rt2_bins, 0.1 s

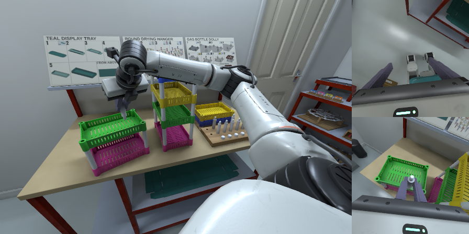R 595 -295 306, 67 -11 -73, -16 -99 0, 18. L 281 117 232, 0 0 -100, 0 -100 0, 128. Base. Head -51 30. Camera 127 -70 528, 55 -67 -50, -77 -63 0

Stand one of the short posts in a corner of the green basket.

0 145 136 131 127 128 131 255 128 128 128 128 128 128 0 128 128 128 128 128
